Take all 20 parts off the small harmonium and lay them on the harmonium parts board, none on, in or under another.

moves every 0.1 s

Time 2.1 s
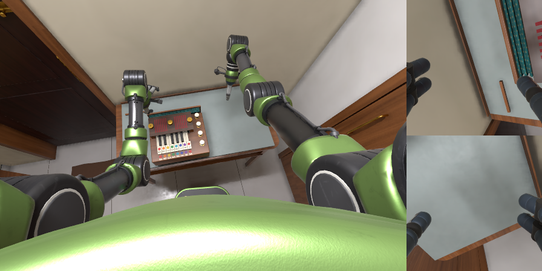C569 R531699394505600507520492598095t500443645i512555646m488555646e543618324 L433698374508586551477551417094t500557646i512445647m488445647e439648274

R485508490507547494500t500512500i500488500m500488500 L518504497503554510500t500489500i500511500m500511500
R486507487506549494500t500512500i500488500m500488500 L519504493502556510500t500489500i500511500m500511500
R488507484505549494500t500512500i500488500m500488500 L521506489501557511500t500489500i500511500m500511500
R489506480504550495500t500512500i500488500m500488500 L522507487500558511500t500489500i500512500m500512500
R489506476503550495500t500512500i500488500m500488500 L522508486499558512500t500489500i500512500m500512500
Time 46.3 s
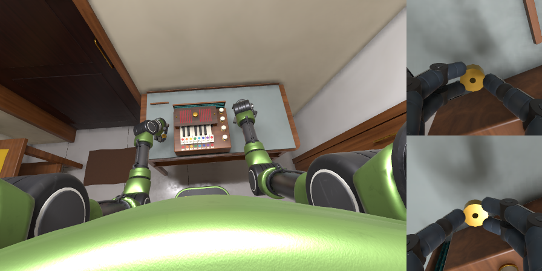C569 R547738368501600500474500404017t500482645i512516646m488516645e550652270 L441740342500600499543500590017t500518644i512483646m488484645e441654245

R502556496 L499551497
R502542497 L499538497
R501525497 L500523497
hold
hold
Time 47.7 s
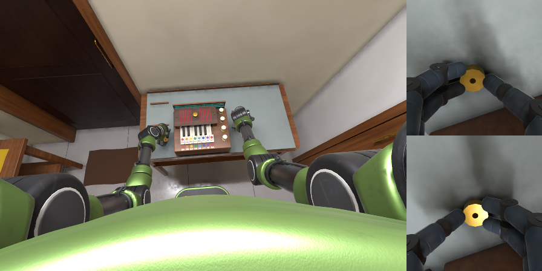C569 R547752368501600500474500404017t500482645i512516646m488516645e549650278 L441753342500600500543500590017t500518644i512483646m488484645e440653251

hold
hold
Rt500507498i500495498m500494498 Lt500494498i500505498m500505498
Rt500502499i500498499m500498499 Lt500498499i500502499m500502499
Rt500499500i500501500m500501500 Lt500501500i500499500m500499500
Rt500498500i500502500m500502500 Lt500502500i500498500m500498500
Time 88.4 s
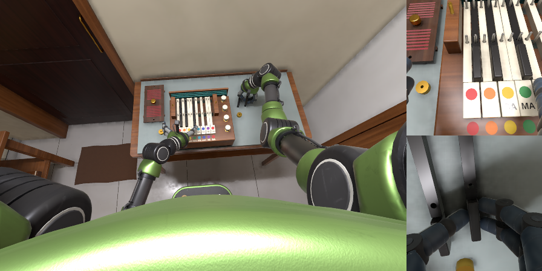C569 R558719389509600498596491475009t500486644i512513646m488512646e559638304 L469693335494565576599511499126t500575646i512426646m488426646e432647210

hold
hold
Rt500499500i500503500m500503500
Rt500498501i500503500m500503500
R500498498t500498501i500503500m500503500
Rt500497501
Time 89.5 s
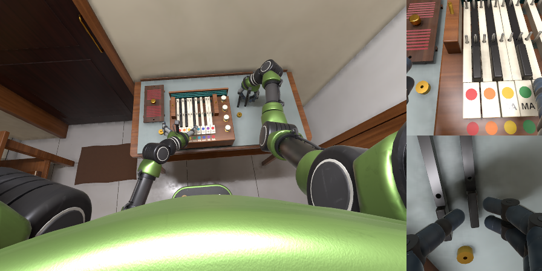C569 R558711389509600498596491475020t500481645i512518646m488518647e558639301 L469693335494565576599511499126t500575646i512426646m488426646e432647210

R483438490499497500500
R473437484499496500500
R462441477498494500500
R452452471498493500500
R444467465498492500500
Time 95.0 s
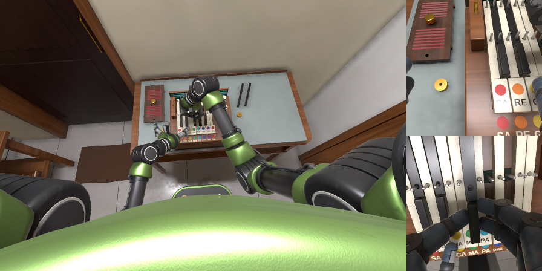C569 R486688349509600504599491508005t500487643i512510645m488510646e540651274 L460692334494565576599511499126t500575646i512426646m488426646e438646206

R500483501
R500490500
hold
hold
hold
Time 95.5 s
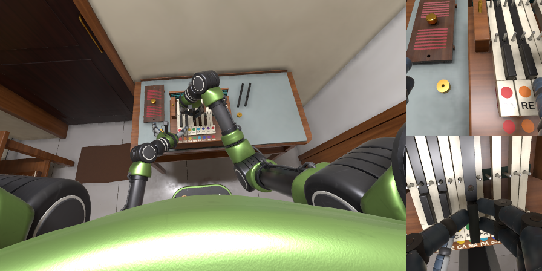C569 R486685349508600502599491508005t500487643i512510645m488509646e539650275 L459692334494565576599511499126t500575646i512426646m488426646e439646206

hold
R513500506500502500500t500522488i500482491m500479490
R527499513500504500500t500520490i500483492m500481491
R544497521500506500500t500519491i500484493
R556496527500508500500t500518491i500485493m500482492
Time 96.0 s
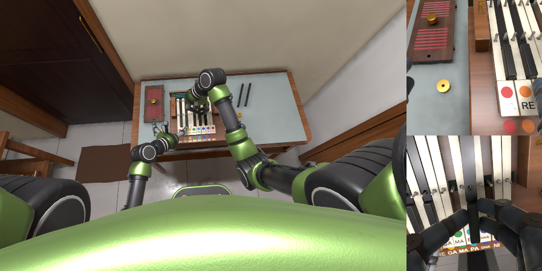C569 R494685353509600502600491504005t500487644i512510645m488510646e540650276 L459692334494565576599511499126t500575646i512426646m488426646e439646206

R564495531500509500500t500518492m500483492
R568496533500510500500t500517492i500486493
R569498534500510499500
R569500534500510499500i500486494
R569501535500509499500
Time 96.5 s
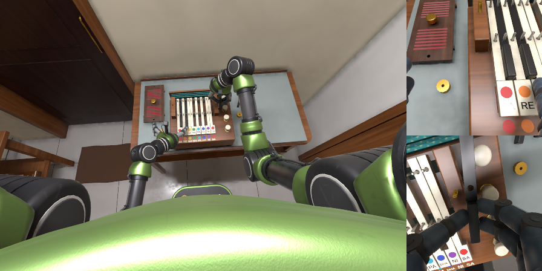C569 R517684365508600500599492492005t500487644i512510645m488510646e546649281 L459692334494565576599511499126t500575646i512426646m488426646e439646206

R570501534500509499500
R571502534500509500500
R571505533500509500500
R569512532500508500500
R565521530500507499500t500516493m500484493
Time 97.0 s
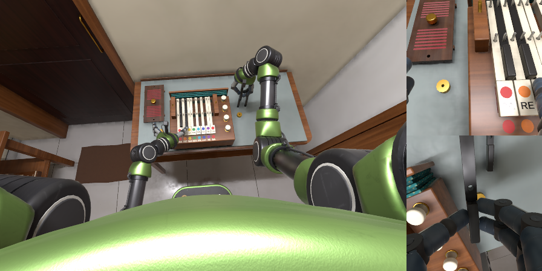C569 R546687380508600498598492480006t500487644i512510645m488510646e553645291 L459692334494565576599511499126t500575646i512426646m488426646e439646206

R558534527500505499500
R551545524
R543555522
R536560520
R526558513
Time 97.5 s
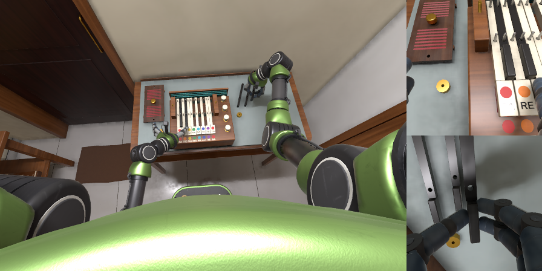C569 R565706389508600497597491477006t500487644i512510645m488510646e560639301 L459692334494565576599511499126t500575646i512426646m488426646e439646206

R515552505
R507539500
R502525498
R500512499
hold
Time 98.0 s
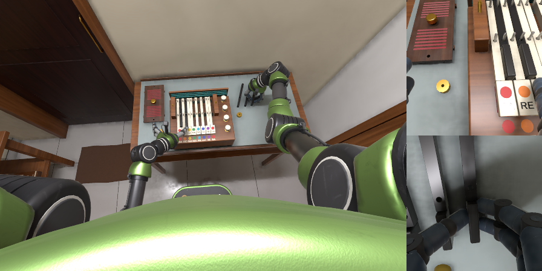C569 R568718390509600498597491477006t500487644i512510645m488510646e563635306 L459692334494565576599511499126t500575646i512426646m488426646e439646206

hold
hold
R500500499
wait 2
Rt500512495i500490496m500487495
Rt500504499i500496499m500496499
Rt500499500i500501500m500501500
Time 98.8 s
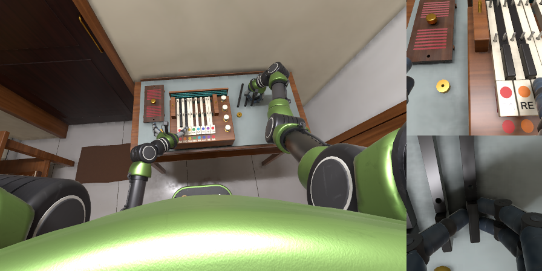C569 R568719390509600498597491477007t500487644i512511646m488510646e563635306 L459692334494565576599511499126t500575646i512426646m488426646e439646206

Rt500498500i500502500m500502500
Rt500498500i500503500m500503500
hold
hold
hold
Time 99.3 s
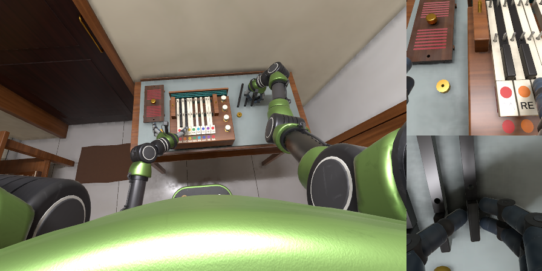C569 R568719390509600498597491477012t500484644i512514646m488513647e563635306 L459692334494565576599511499126t500575646i512426646m488426646e439646206

hold
R500498499
R500497499i500501500
R501491500
R500483499i500502500m500503500
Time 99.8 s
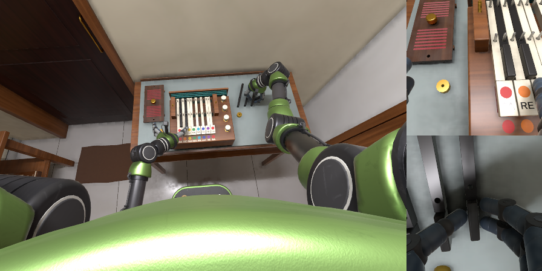C569 R568718390509600498597491477013t500484644i512514646m488513647e563635306 L459692334494565576599511499126t500575646i512426646m488426646e439646206

R497466498t500499501i500502500m500504500
R490452495t500498501
R477443490500498500500
R464443483499496500500i500501500
R453446477499495500500
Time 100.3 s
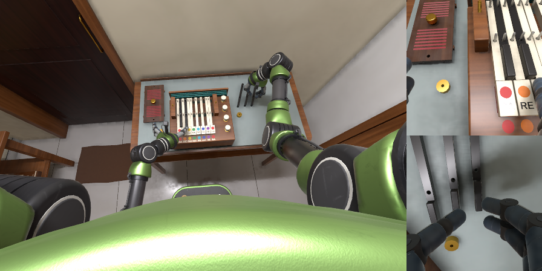C569 R564704389509600499597491477017t500482645i512517646m488517647e560640300 L458692334494565576599511499126t500575646i512426646m488426646e439646206

R446451472498494500500t500499500
R441461468498494500500
R436472466498494500500
R432483465498493500500
R429491465498493501500
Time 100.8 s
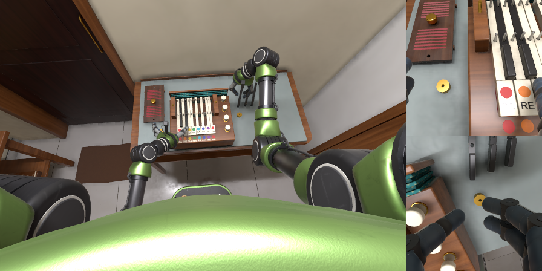C569 R540688377509600498599490486019t500481645i512517646m488517647e552645291 L459692334494565576599511499126t500575646i512426646m488426646e439646206

R428496466498493501500
R428498466498493501500 L500501500
R427498466498493501500 L500505502
R427498465498493501500 L501510504
R427497467498493501500 L500510507
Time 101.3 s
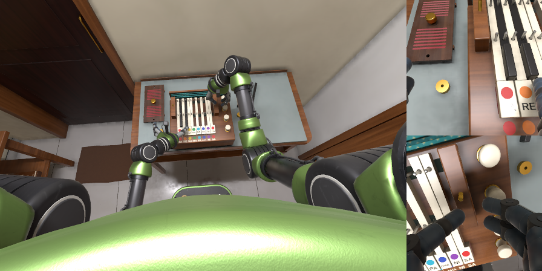C569 R512686364509600496599491496019t500481645i512517646m488517647e544648283 L459694335494565576599511499126t500575646i512426646m488426646e439647207

R428498468498492500500 L500507509
R428497469498492500500
R428498469499493501500 L499500504
R435504471499494501500 L499498502
R446511475499495501500 L500495503t500499500
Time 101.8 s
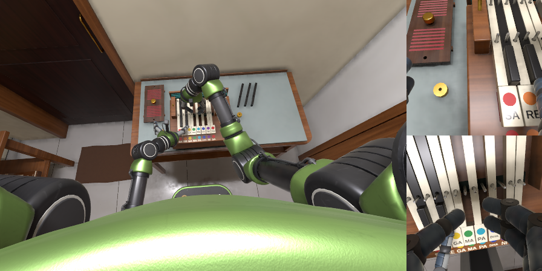C569 R487686354510599495599490505019t500481645i512517646m488517647e536648282 L459695337494565576599510499126t500576645i512426646m488426646e440648209

R465514483 L500491502
R481512490 L500489502
R493507495500499501500 Lt500498501
L500494501t500497501
R501501499
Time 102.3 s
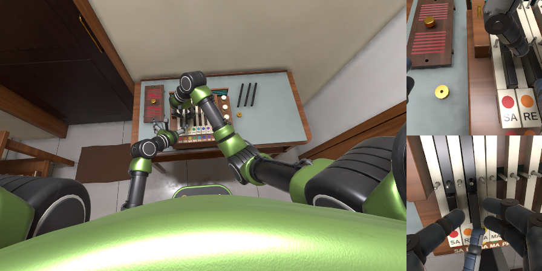C569 R476690348510599495599491509019t500481645i512517646m488517647e533647281 L459693338495565576599511498126t500577645i512426646m488426646e440648209

hold
hold
Lt500497502
hold
R501502499 Lt500496502
R502508500
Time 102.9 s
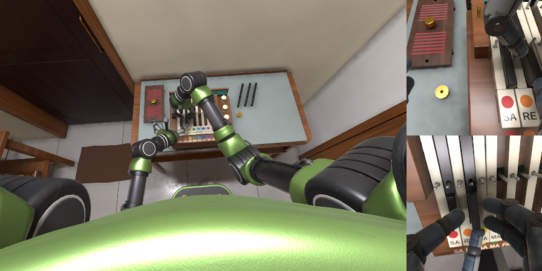C569 R476690348509599495599491509019t500481645i512517646m488517647e534647281 L459692338495565576599511498126t500576645i512426646m488426646e440648210

R504514500
R504515500
R503513499
R501509499
R500506499
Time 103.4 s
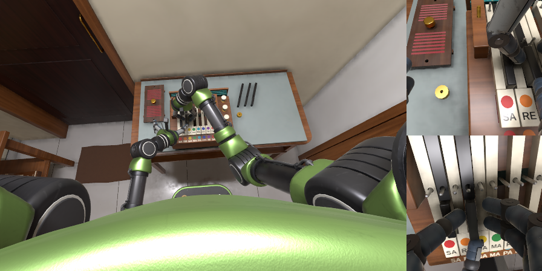C569 R477695349510599495599491509018t500482645i512517646m488517647e534648280 L459692338495565576599511498126t500575646i512426646m488426646e440648210

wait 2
Rt500498501
Rt500497502
hold
Rt500496502
Rt500498501i500496501m500495500
R499501498t500498500
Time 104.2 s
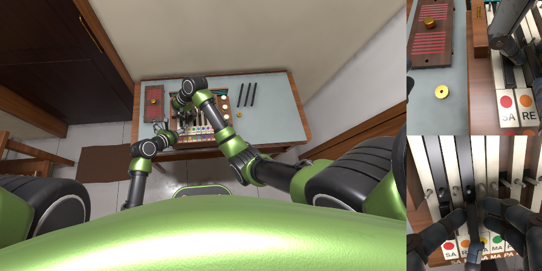C569 R477696349509599495599491509016t500484645i512517646m488517647e534648280 L459692338495565576599511498126t500575646i512426646m488426646e440648210

R498501498i500495500m500495500
Rt500501500i500498499m500499499
Rt500508497i500493497m500494497
Rt500517493i500487494m500487494
Rt500525486i500480490m500479490
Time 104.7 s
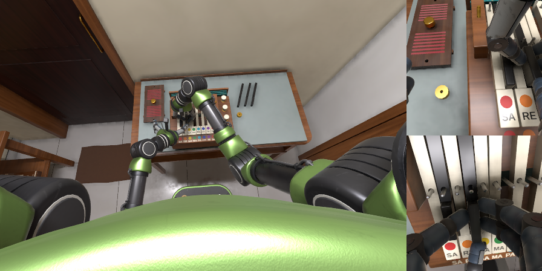C569 R476696348509599495599491509007t500488644i512512646m488512646e534648280 L459692337495565576599511498126t500575646i512426646m488426646e440648210

Ri500480490
R501499498501500500500 L500499499
R501500497505500500500t500522488i500479490 L500499495
R501498496509500501500 L499498490
R500494496510500501500 L494497486t500497501
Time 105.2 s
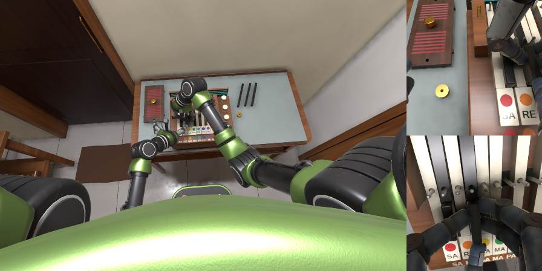C569 R476696348509600497599491509005t500489643i512511646m488511645e535649278 L459692337495565576599510498126t500575646i512426646m488426646e440647208

R500487496508500501500 L488496485
R500478498 L483496488t500501499
R501473499 L482499493t500503499
R501472500499500500500 L487501499
R501476500498500500500 L493502503
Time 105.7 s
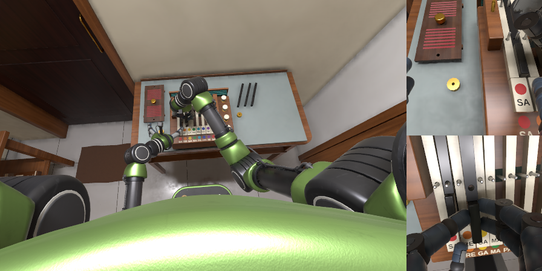C569 R476689348508600505599491508005t500489643i512511646m488511645e536649276 L453692333494565576599511499126t500575646i512426646m488426646e444646205

R501484500 L497502503
hold
R501496499
hold
hold
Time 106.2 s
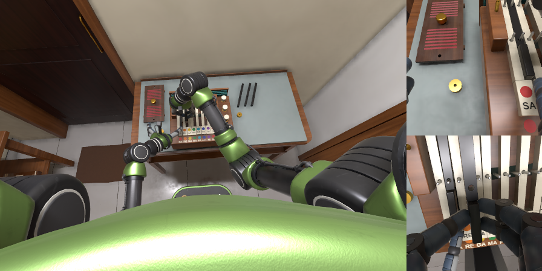C569 R476685348509600503599491508005t500489643i512511646m488511645e535649277 L452692334494564576599511499126t500575646i512426646m488426646e444646205

hold
R512499504500502500500t500521489i500480491
R525498509499503500500t500519491i500482492m500482492
R542496517499505500500t500518491i500483492m500483492
R555495523500507500500t500517492m500484493
